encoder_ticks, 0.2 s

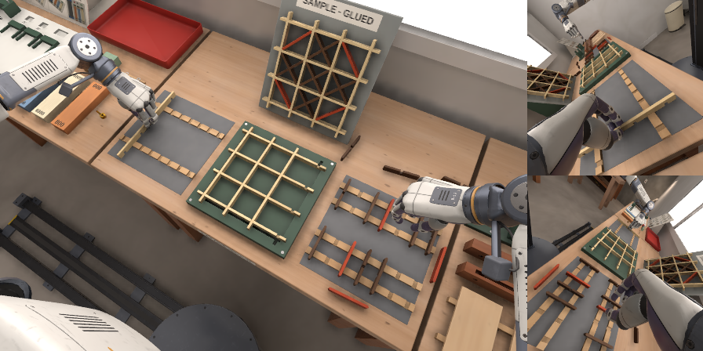R joints 82 58 -75 79 119 -85 -69, 554 -308 138, -1 0 -100, -1 100 0, 7, tips 15 31 124, 16 62 125, 6 44 74, -10 40 66, -21 39 59. L joints 76 64 -87 68 131 -79 -94, 531 401 24, 0 -8 -100, -1 100 -8, 1, tips 15 -38 124, 24 -54 126, 5 -54 125, -9 -41 61, -20 -38 55. Torso joints 653. Camera 262 -196 740, 36 27 -89, 52 -85 -5
2985,2708,1199,2946,3403,1081,1261,7,15,31,124,16,62,125,6,44,74,-10,40,66,-21,39,59,2917,2779,1053,2825,3533,1152,980,1,15,-38,124,24,-54,126,5,-54,125,-9,-41,61,-20,-38,55,653

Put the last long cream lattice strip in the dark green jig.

2985,2708,1199,2947,3403,1081,1261,7,15,32,125,15,62,125,6,44,74,-10,40,66,-21,39,60,2932,2787,1060,2838,3528,1140,998,0,17,-59,116,21,-43,122,5,-45,120,-10,-41,61,-20,-38,55,653
